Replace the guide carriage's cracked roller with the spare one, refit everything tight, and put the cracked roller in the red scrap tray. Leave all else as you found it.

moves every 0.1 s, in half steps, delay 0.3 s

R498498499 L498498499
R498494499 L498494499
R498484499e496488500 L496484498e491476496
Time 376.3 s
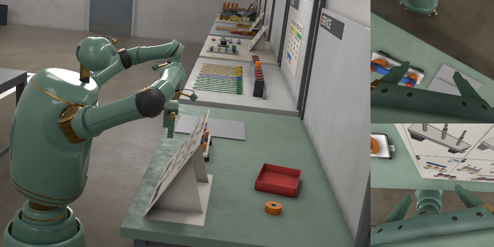C518 R497652702499600500517500401110e482606632 L497648810500600501483499598110e438614847

R496472500501500498500e491474501 L496472498e485458494
R494460499e487460501 L496458500501500498500e484446491
R496452498e483452504 L496450500e485442489
R498446499e482450506 L498444499e487438486
R500448500e485452504 L498448499e488444486
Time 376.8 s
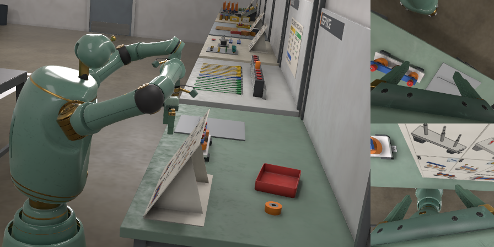C518 R497646702500600501517501401110e480600633 L496642809500600501483500599110e436606845

R500454500e485454504 L498454499e489450489
R498458499e488458503 L498458499e491454490
R498458499e488458503 L500458500e491454490
R500458500e488456503 L500458500e491454490
R498458499e488456503 L500458500e493456491
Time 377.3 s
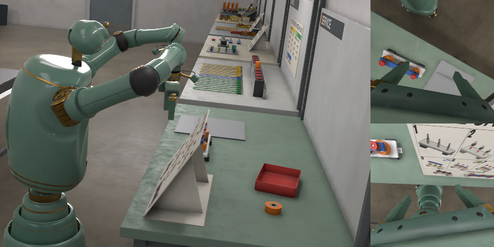C518 R497633702500600500517500401110e476587634 L496628809500600501483499599110e433591842

R500458500e488454503 L500458500e493454491
R500458500e487454505 L498458499e493454491
R500460500e490458504 L498460499e493456491
R500460500e490458504 L500460500e495458491
R500458500e490456504 L502458501e496456490
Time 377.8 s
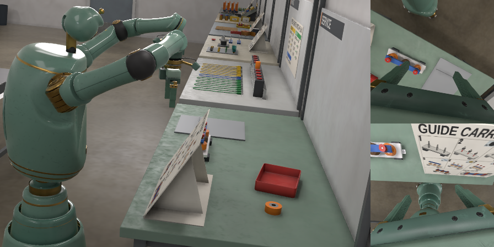C518 R497622702500600500517501401110e472575635 L496617809500600501483499599110e431578839

R500460500e491458505 L500460500e496456490
R500466500e491462505 L500466500e497460492
R500478500e495468502 L502478501e498470495
R500490500499500502500 Le501484498
R500498500
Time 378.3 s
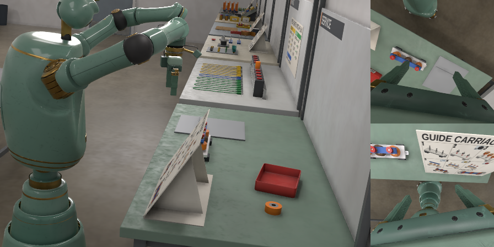C518 R497611702500600500517500401110e470563636 L497606809500600501483499599110e430566836

R500500500500500500500
L500496500500500500500
hold
R498496499
L498498499 B502499495
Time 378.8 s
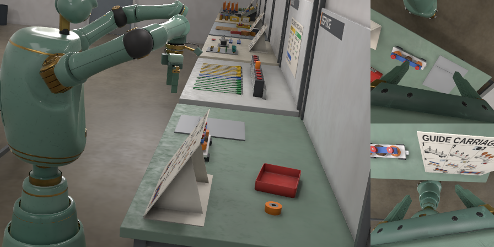C518 R497610702499600500517500401110e470561636 L497606810500600501483499599110e430564836

B505497485
B510495474
B514493463
B517492454
B519490446
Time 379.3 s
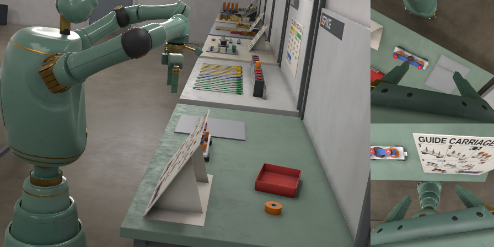C518 R498610696499600500513500401110e468561632 L503605804500600501487500599110e438564833

B521489442
B522488440
B522488441
B521489444
B519491449
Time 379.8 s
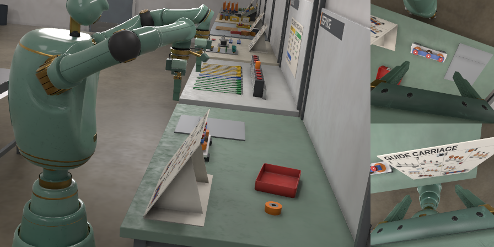C518 R503610668499600500493500400110e460561611 L529605773500600501507499600110e471564815

B515493458
B511494468
B508496480
B504498492
hold
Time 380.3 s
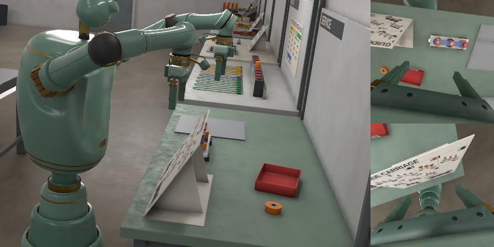C518 R502610644499600501475500403110e450561596 L546606743500600501525499597110e495564794

hold
hold
hold
hold
hold
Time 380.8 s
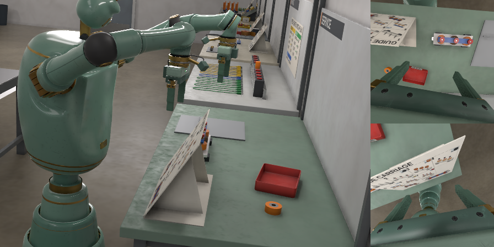C518 R502610642499600500474500403110e449561594 L547605740500600501526499597110e497564792

hold
L497508503500524500460
L494518504500552500460
L492532509500580500460
L488544517500602500500
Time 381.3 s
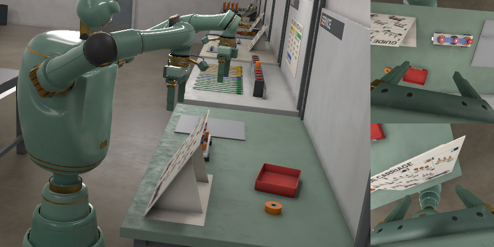C518 R502610642499600501474500403110e449561594 L546606740500600501533499594110e498565792

L484556523500612500500
L478562526500612500500
L476566525500612500460
L475566524500614500474
L475566524502614501500
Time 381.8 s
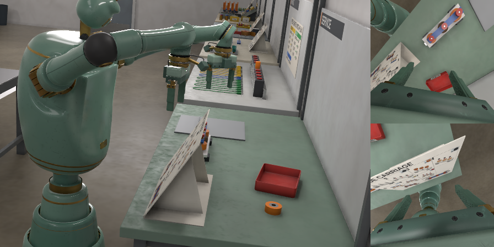C518 R502610642499600501474500403110e449561594 L543619745501600500595499530070e499580801

L476568525502614501500
L479570524500614500500
L482570521500614500500
L484570517500614500500
L487568516500614500500
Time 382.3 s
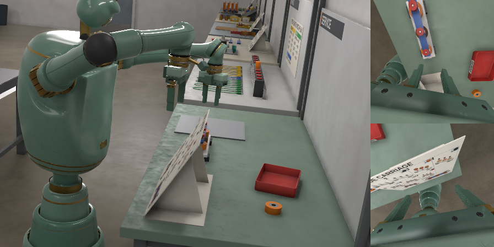C518 R502610642499600501474500403110e449561594 L536638752501600500571499430044e495598810

L487566516500614500500
L488560512500612500500
L492552509500614500500e484552502
L493542506500612500500
L494528504500590500500
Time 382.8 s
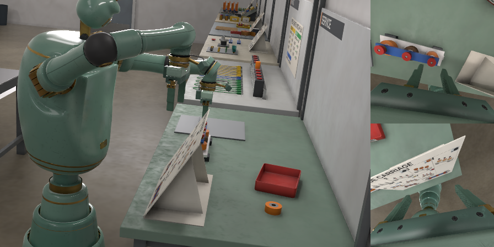C518 R502610642499600501474500403110e449561594 L533657757500600499472499404044e490613813

L497516503501564498500
L497506501501536498500
hold
hold
L499500502
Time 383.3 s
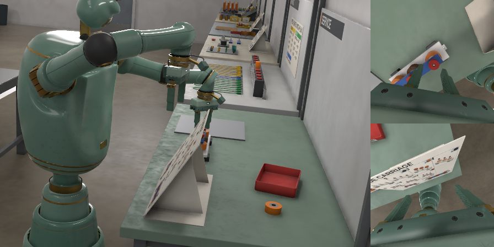C518 R502610642499600501474500403110e449561594 L532664758500600500415500447044e488621813

hold
hold
hold
L499510493499518502500
L498522488499534502500
L499532493500540500500
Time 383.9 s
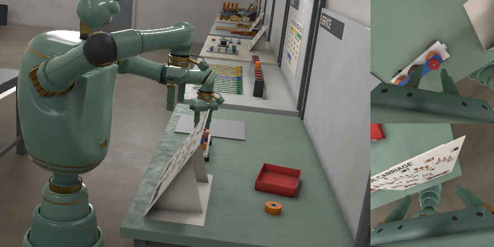C518 R502610642499600500474500403110e449561594 L532664758500600500415500447044e488621813

L498534499498538499500
L497520501498524499500
L500506500
hold
hold
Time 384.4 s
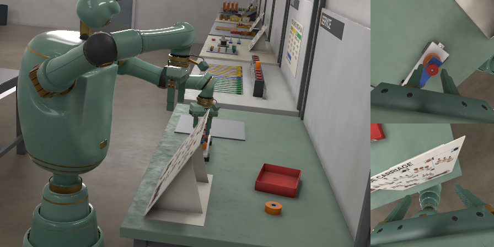C518 R502610642499600501474500403110e449561594 L532671756499600499403499475044e486626812

hold
hold
L498498499
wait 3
L499498502500452500475
L499500502500402500500
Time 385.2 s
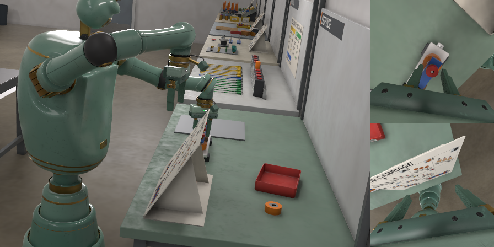C518 R502610642499600501474500403110e449561594 L532671756499600499403499476044e486626811

L500500500500382500500
L499500502502384501500
L499500502502384501500
L501500503500384500500
L501500503500384500490
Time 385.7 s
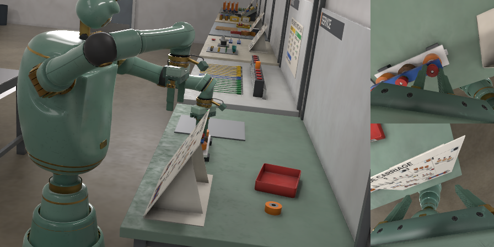C518 R501610642499600500474500403110e449561594 L532671756500600499450499413027e487622813

L501500503500382500500
L501500503500382500500
L500500504500382500500
L500500504500384500500
L501500503500384500500
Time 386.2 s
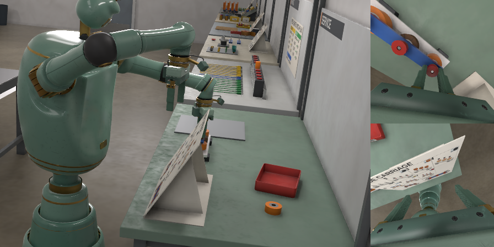C518 R502610642499600501474500403110e449561594 L531671756500600499555499417027e488618814

L501500503499384502500
L501500503499384502500
L500500504500384500500
L500500504502382501500
L498500504501382503500
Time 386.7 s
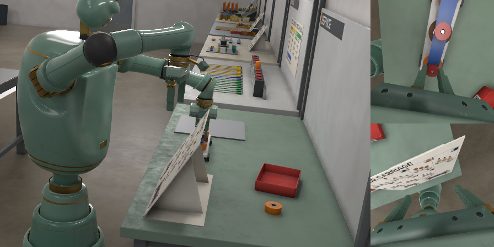C518 R502610642499600501474500403110e449561594 L532671755501600499599499511027e489615814

L498500504499384502500
L498500504499384502500
L498500504499384502500
L498500504499382502500
L498500504499384502500
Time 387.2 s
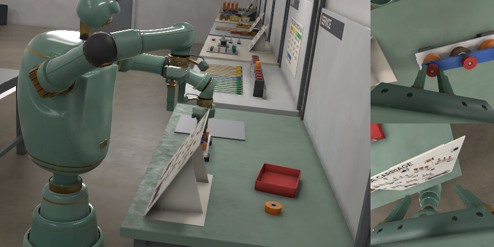C518 R502610642499600501474500403110e449561594 L532671755500600500534500594027e489611815

L498500504500384500500
L499500502500384500500
L497500501500382500500
L497500501500398500514
L497500501500482500512
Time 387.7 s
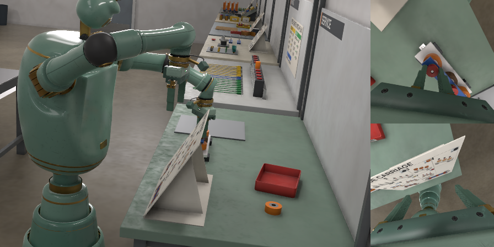C518 R502610642499600501474500403110e449561594 L533671756500600500431500573027e490609815

L499498502500570500500
L500498500500610500500
L500500500500618500500
L498500499500618500500
L498498499500618500500
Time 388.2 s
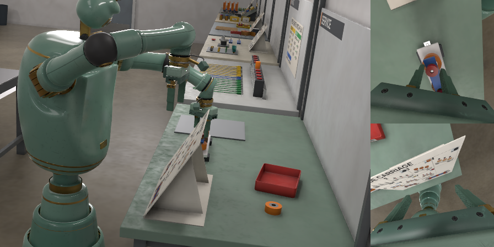C518 R502610642499600500474500403110e449561594 L532671756500600500435500576039e490609815

L498500499500616500500
L500500500500616500500
L500500500500616500500
L500498500500616500500
L500498500500616500500
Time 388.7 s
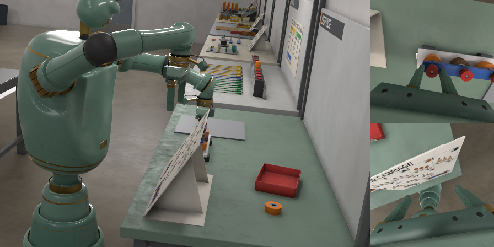C518 R502610642499600501474500403110e449561594 L532671756500600500540500592039e489612815

L497500501500616500500
L497500501500618500500
L498500499501618498500
L500498500499616497500
L500500500500616500500
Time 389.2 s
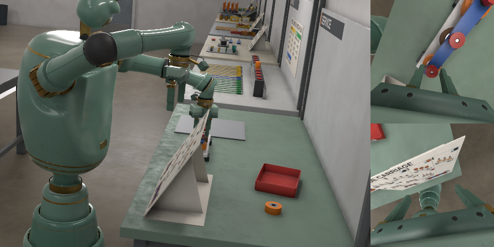C518 R502610642499600501474500403110e449561594 L532671756500600500600500505039e489615814

L500500500500616500500e498520495
L500500500500616500500
L497498501500618500500
L497498501500618500500
L498500499498616499500
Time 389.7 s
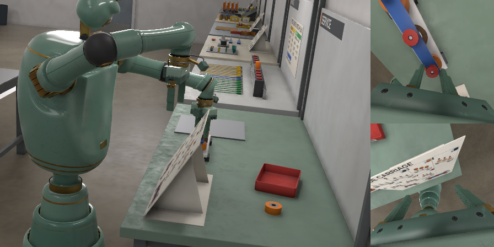C518 R502610642499600501474500403110e449561594 L532671756500600499550500413039e488619813

L500500500498616499500
L500498500501616498500
L500500500501618498500
L498500499500618500500
L497498501500600500480
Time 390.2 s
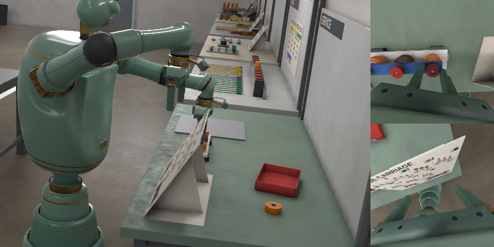C518 R502610642499600501474500403110e449561594 L532671757500600499445499417039e487623813

L499498502500518500500
L500500500500430500500
L500500500500390500500e501490503
L502500501500384500500
L502500501500382500500
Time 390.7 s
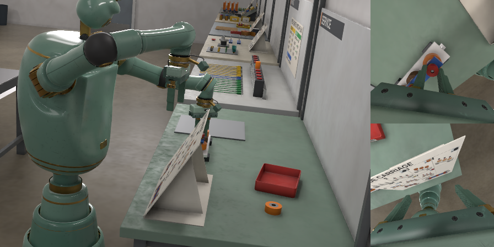C518 R501610642499600500474500403110e449561594 L532671757499600500417499444027e487624812

L502500501500382500500
L502500501500382500500
L503500503500382500500
L503500503500384500500
L503500503500384500500
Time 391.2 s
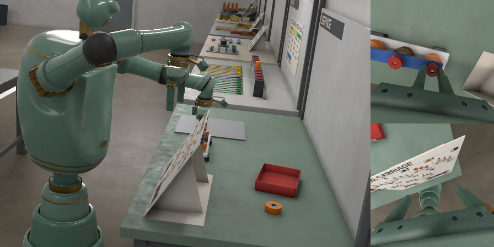C518 R501610642499600501474500403110e449561594 L531671756500600499514499401027e488620813

L503500503500382500500
L502500505500384500500
L502500505500384500500
L500500504502382501500
L499500506502382501500
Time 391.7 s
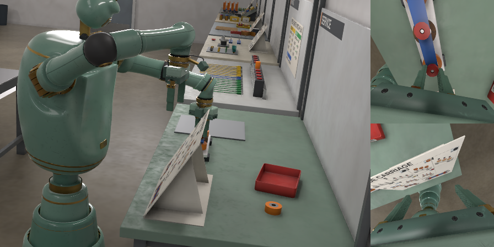C518 R502610642499600501474500403110e449561594 L531670755501600499594499467027e489616814

L499500506499382502500
L498500506499384502500
L498500506501382503500
L496500505501382503500
L496500505501382503500
